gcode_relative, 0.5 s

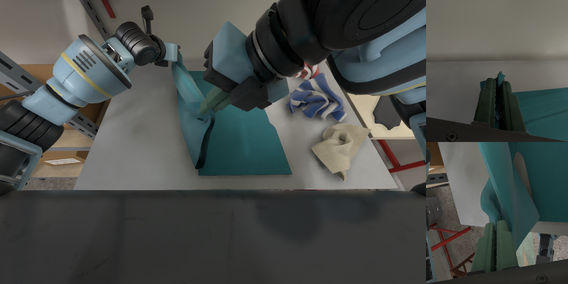R 385 9 984, 11 57 -82, 5 -82 -56, 3. L 753 146 862, 79 -23 -57, -28 -96 0, 6. Base. Head 0 63. Camera 207 0 1190, 46 0 -89, 0 -100 0

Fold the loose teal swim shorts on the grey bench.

T1 G91 G1 X-8.1 Y-55.8 Z1.4 A6.7 B5.7 C2.0 S0.0
T2 G91 G1 X4.0 Y-54.9 Z7.0 A1.9 B-2.5 C-5.0 S6.4
